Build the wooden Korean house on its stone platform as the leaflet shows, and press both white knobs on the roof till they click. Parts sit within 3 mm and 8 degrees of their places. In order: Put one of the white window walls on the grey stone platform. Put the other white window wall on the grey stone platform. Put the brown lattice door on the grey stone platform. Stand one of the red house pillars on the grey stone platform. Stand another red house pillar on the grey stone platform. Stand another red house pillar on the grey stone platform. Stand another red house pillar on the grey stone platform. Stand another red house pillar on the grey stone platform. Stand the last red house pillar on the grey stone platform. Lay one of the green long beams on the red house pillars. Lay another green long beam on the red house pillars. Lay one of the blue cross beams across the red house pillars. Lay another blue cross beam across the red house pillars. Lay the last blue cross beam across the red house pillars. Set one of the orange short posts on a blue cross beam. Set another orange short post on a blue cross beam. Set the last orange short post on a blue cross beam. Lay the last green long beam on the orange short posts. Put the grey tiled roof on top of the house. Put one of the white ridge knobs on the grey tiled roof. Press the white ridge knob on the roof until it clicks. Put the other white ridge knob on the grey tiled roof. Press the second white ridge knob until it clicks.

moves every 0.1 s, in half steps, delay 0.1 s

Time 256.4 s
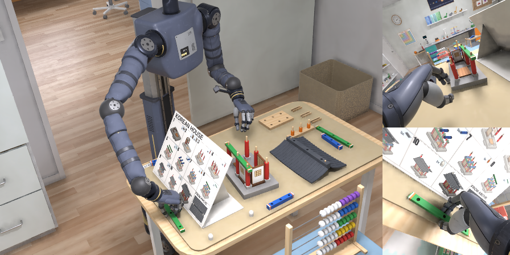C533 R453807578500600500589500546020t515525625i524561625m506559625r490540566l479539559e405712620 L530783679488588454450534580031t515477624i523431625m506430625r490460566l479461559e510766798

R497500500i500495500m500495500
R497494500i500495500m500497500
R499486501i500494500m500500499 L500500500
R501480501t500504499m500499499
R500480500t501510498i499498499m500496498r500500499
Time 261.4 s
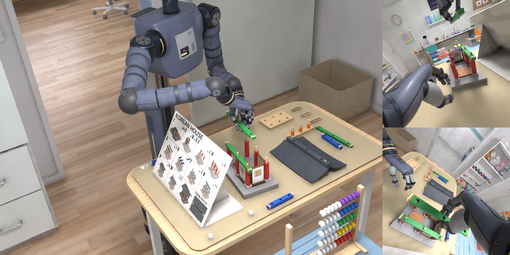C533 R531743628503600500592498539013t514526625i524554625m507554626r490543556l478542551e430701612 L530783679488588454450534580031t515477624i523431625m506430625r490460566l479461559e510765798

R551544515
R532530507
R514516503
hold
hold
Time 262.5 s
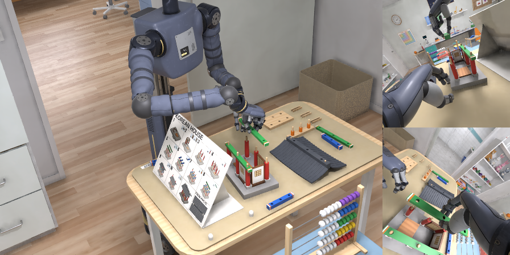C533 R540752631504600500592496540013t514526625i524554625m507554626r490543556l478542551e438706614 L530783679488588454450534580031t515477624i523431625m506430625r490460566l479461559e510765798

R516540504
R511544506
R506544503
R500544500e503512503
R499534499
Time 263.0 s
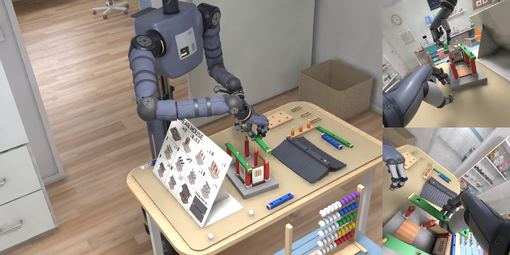C533 R544765632504600500591496540013t515526625i524555626m505554625r490543556l478542551e442712616 L530783679488588454450534580031t515477624i523431625m506430625r490460566l479461559e510766798

R499522499
R500510500
hold
hold
hold
hold
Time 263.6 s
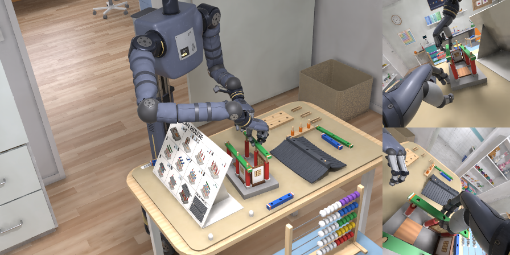C533 R544769632505600500592496540013t515526625i524555626m505554625r490543556l478542551e442713616 L530783679488588454450534580031t515477624i523431625m506430625r490460566l479461559e510766798

R500500500
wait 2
R499500501499500501500
hold
R501500501500500503500
R501502501500500503500
R500502500499500504500
R500500500t500517496
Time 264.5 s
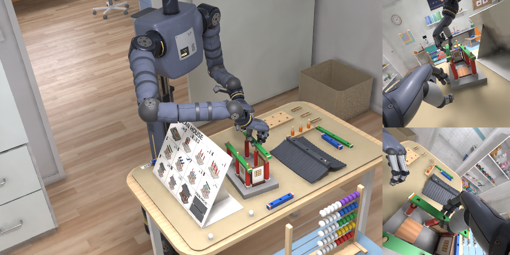C533 R543769632502600499592498540013t515526625i524555626m505554625r490543556l478542551e443713616 L530783679488588454450534580031t515477624i523431625m506430625r490460566l479461559e510766798

R501498501499500501500
hold
hold
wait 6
R499502499
hold
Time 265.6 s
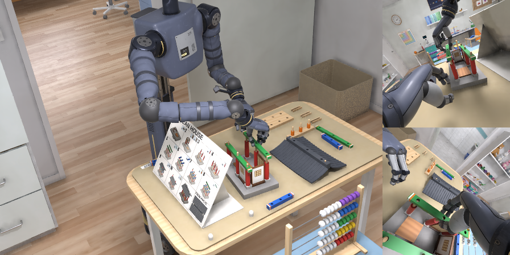C533 R543769632501600498592500540013t514526625i523555625m505554625r490543556l478542551e443712616 L530783679488588454450534580031t515477624i523431625m506430625r490460566l479461559e510766798

R500502500
R500504500
R499506501
R499504501
R500504500
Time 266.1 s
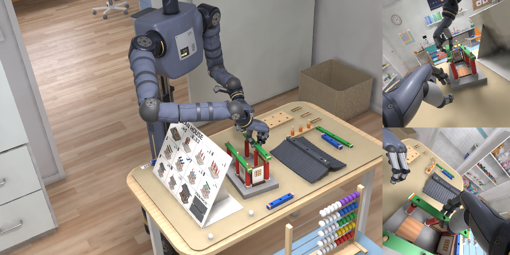C533 R543770632501600498592500540013t514526625i523555625m505554625r490543556l478542551e443713616 L530783679488588454450534580031t515477624i523431625m506430625r490460566l479461559e510766798

R500504500
R501504501
R500504500
R500502500
hold
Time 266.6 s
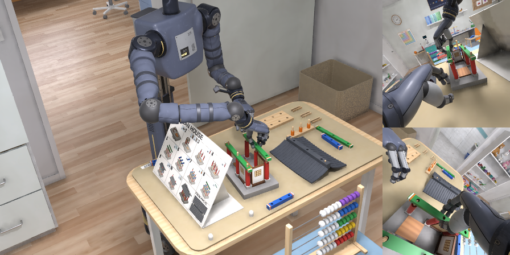C533 R543771632501600498592500540013t514526625i523555625m505554625r490543556l478542551e443713616 L530783679488588454450534580031t515477624i523431625m506430625r490460566l479461559e510766798

hold
Rt499518495m500490495
hold
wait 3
R500502500
R500506500
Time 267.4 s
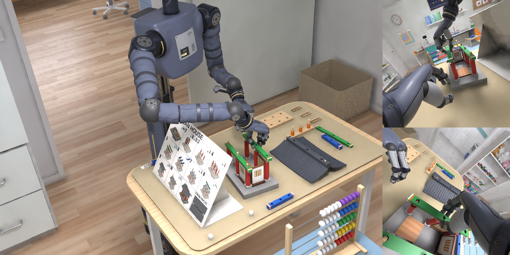C533 R543771632501600498592500540013t514526625i523554625m505554625r490543556l478542551e443713616 L530783679488588454450534580031t515477624i523431625m506430625r490460566l479461559e510766798

R499510501
R499512501
R499514501
R500514500
R500512500
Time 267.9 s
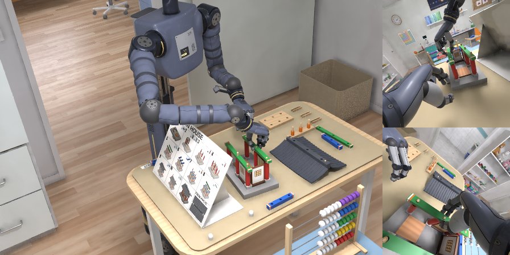C533 R543775632501600498592500540013t514526625i523554625m505554625r490543556l478542551e443715617 L530783679488588454450534580031t515477624i523431625m506430625r490460566l479461559e510766798

R500512500
R500510500
hold
hold
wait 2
R500500500
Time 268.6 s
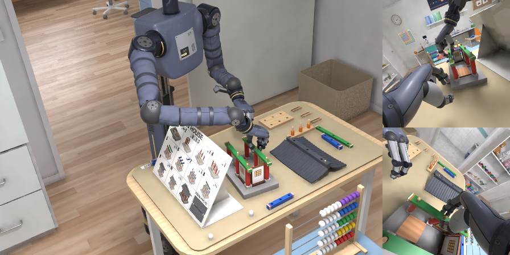C533 R543777632501600498592500540013t514526625i523554625m505554625r490543556l478542551e444716617 L530783679488588454450534580031t515477624i523431625m506430625r490460566l479461559e510766798

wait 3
Rt500510498i500497499m500494497
Rt500501500i500499500m500499500
Rt500499500i500501500m500501500
Rt500498500i500503500m500503500
Rt500497500i500504500m500504500
Rt500495500i500511500m500511500r500499502l500499501
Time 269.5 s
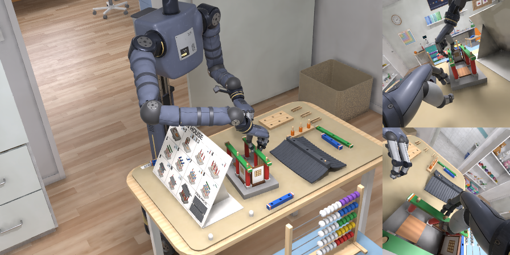C533 R543777632501600498592500540017t514524625i524556626m505556626r490543556l478542551e444716617 L530783679488588454450534580031t515477624i523431625m506430625r490460566l479461559e510766798

Rt501493499i500514500m500515500r500498504l500499503
Rt501498499r500498507l501498506
Rt501502500m501507500
Rt501503500l500499502
Rt501503500r500500502l500500502
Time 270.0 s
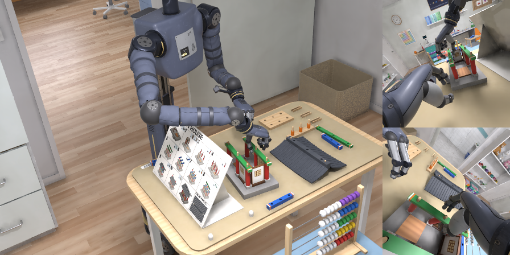C533 R543777632501600498592500540036t515520625i524571626m506572626r490541562l479539556e444716617 L530783679488588454450534580031t515477624i523431625m506430625r490460566l479461559e510766798

Rr500500502
Rt500501500r500500502l500500503
Rr500500502
Rl501500502
Rl501500501 L500502500
R499492501e503490500 Le497490503
R499484501e503480500 Le496482504
R500474500e503472500 Le496474504
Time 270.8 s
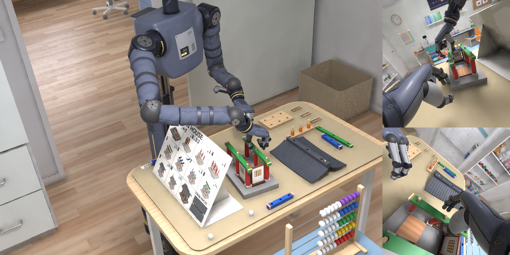C533 R543776632501600498592500540034t515522625i524571626m506572626r490541566l479539560e444715617 L530783679488588454450534580031t515477624i523431625m506430625r490460566l479461559e509765798

R500470500e503470500 Le497468506
R500466500e503466500 Le497464506
R499466501e503464500 Le496462504
R500464500e503464500 Le497462503
R500466500e503466500 Le497464503
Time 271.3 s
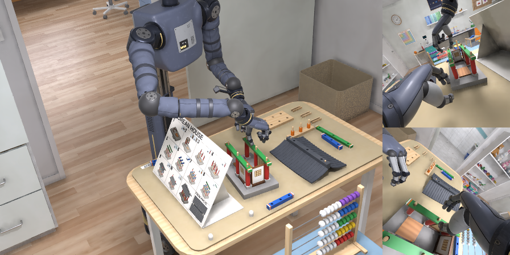C533 R543766632501600498592500540034t515522625i524571626m506572626r490541566l479539560e444704617 L530783679487588454450534580031t515477624i523431625m506430625r490460566l479461559e508755799

R500470500e503472500 Le499470501
R499478501e503478500 L500498500e499478501
R500486500e503486500 Le499486501
hold
R500498500
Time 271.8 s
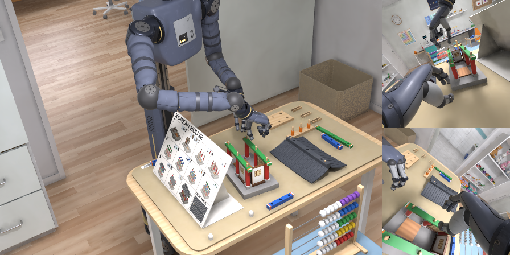C533 R543761632501600498592500540034t515522625i524571626m506572626r490541566l479539560e444699617 L530783679487588454450534580031t515477624i523431625m506430625r490460566l479461559e508750799

hold
hold
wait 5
R489494506501508501500
R477490511501516501500
R467486515501524501500
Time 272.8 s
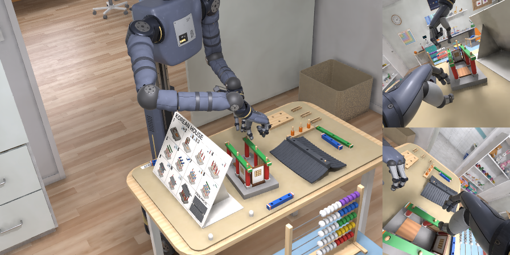C533 R543760633501600499592500538034t515522625i524571626m506572626r490541566l479539560e443699617 L530783679487588454450534580031t515477624i523431625m506430625r490460566l479461559e508749799

R462484521501530501500
R460484522500532500500
R460486522500532500500
R460488522501534501500
R460492519501534501500
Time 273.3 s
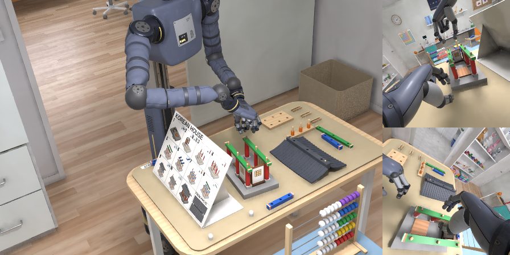C533 R533757638500600499599500512034t515522625i524571626m506572626r490541566l479539560e432697615 L530783679487588454450534580031t515477624i523431625m506430625r490460566l479461559e508749799

R460496519501532501500
R462498521501532501500
R460500519500532500500
R460500519500532500500
R462500518500534500500
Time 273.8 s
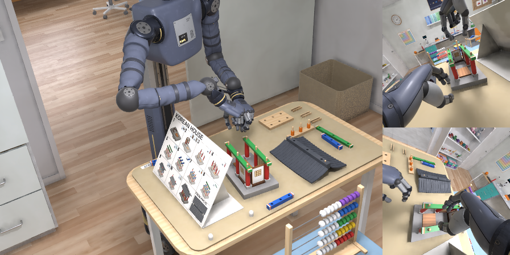C533 R521755643500600500598500479034t515522625i524571626m506572626r490541566l479539560e422700617 L530783679487588454450534580031t515477624i523431625m506430625r490460566l479461559e508749799

R462500518500534500500
R460500517500532500500
R462500515500532500500e491508506
R460500517500532503500
R462500518500532503500
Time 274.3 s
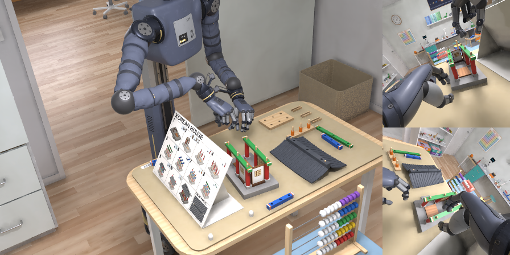C533 R511755648500600500588500452034t515522625i524571626m506572626r490541566l479539560e418703619 L530783679487588454450534580031t515477624i523431625m506430625r490460566l479461559e508750799

R470500515500524500500
R480500508500516500500
hold
R499500501
hold
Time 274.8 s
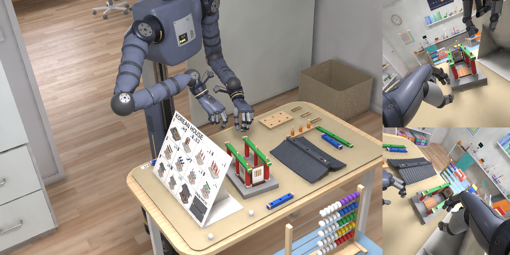C533 R504755650500600500577500436034t515522625i524571626m506572626r490541566l479539560e417706620 L530783679488588454450534580031t515477624i523431625m506430625r490460566l479461559e508750799

hold
L501500501
R501500501 L503500503 B500500499
B500500497
R504500501 L501500501 B500500494
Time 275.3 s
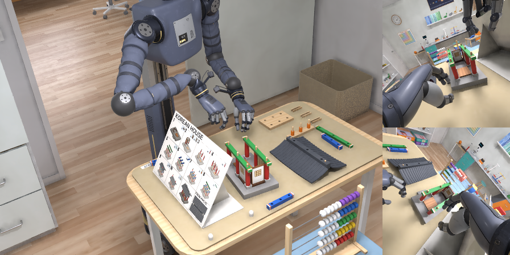C533 R504755651500600500577500436034t515522625i524571626m506572626r490541566l479539560e417706621 L530783679487588454450534580031t515477624i523431625m506430625r490460566l479461559e509749799

R504500501 L501500504500498500500 B500500492
R506500503500498500500 L503500506 B500500491
R507500504500496500500 L504500507500498500500 B500500490
R511500506500496500500 L509500508500496500500 B500500488
R514500508500496500500 L512500511500496500500 B500500487
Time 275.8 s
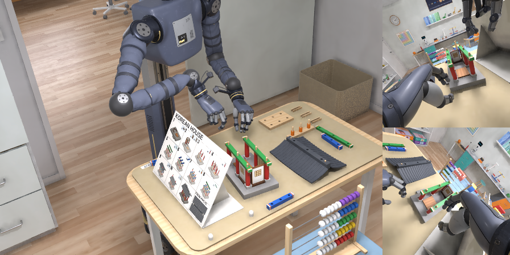C533 R503755650500600500576501435034t515522625i524571626m506572626r490541566l479539560e416707622 L529783678487588454451534580031t515477624i523431625m506430625r490460566l479461559e509749799

R516498509500496500500 L510500512500496500500 B500500486
R517498508500496500500 L512500514500494500500 B500500484
R519500509500494500500 L513500515500494500500 B500500482
R519500512500494500500 L512500516500494500500 B500500481
R522500511500494500500 L516500519500494500500 B500500481
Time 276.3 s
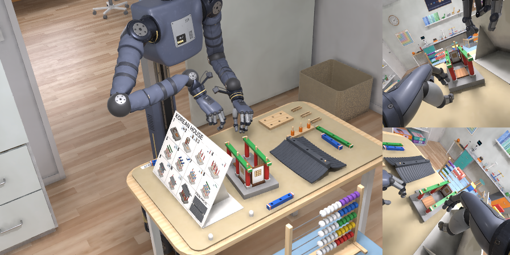C533 R502755649499600500575501434034t515522625i524571626m506572626r490541566l479539560e413709624 L528783677486588455452534581031t515477624i523431625m506430625r490460566l479461559e511749798

R525500513500492500500 L517500520500492500500 B500500480
R527500514500492500500 L519500521500492500500 B500500478
R527500514500492500500 L520498520500492500500 B500500477
R528500513500492500500e530502497 L519500522500492500500 B500500477
R529500514500490500500 L519500524500492500500 B500500477
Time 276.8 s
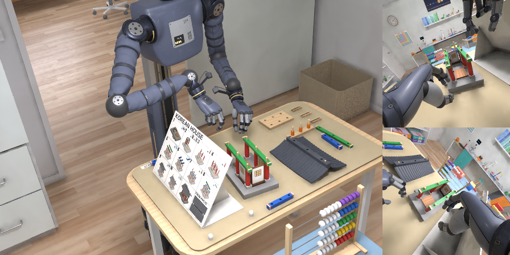C533 R501755649499600500575501434034t515522625i524571626m506572626r490541566l479539560e410711627 L528783677486588455453534581031t515477624i523431625m506430625r490460566l479461559e512748798

R531500515498490499500 L522500525500490500500 B500500476
R532500517500492500500 L522500525500490500500 B500500476
R531500518500492500500 L521500523500490500500 B500500475
R532498517500490500500 L523500524500490500500 B500500475
R533500515500490500500 L522500525500490500500 B500500475
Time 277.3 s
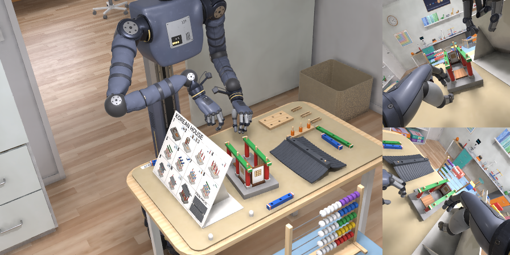C533 R500755649499600500574501433034t515522625i524571626m506572626r490541566l479539560e408713631 L527783676485588455453534581031t515477624i523431625m506430625r490460566l479461559e514746798

R535500515501490498500 L523500527500490500500 B500500476
R534500517501490498500 L522500526500490500500 B500500476
R532498517500490500500 L523500526500490500500 B500500477
R532498516500490500500 L523500525500492500500 B500500477
R532500516500492500500e533500496 L522500524501492498500 B500500477
